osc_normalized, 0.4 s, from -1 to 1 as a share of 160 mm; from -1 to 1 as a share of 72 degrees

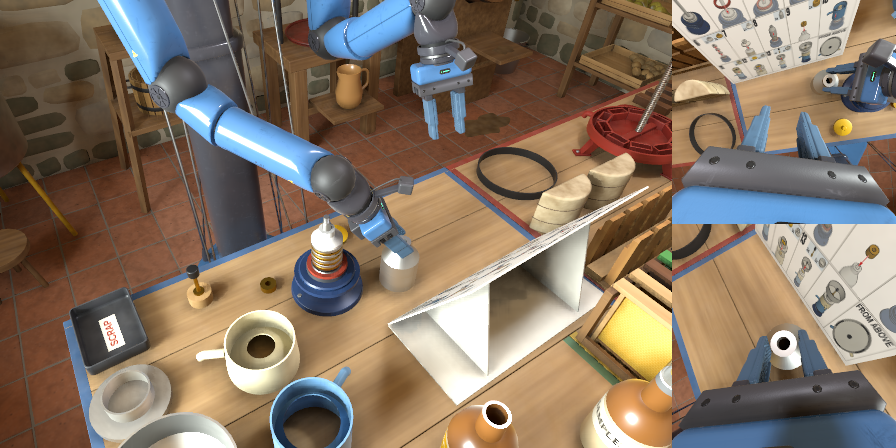R 506 132 113, 21 57 -80, 94 -34 0, 40. L 454 253 302, 34 4 -94, -37 -92 -17, 39. Base. Camera 987 -316 776, -61 38 -69, 52 85 1

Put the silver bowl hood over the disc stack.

[-0.003, -0.002, -0.001, -0.002, 0.000, -0.001, 0.50, 0.000, 0.000, 0.000, 0.000, 0.000, 0.000, 0.17, 0.000, 0.000, 0.000]
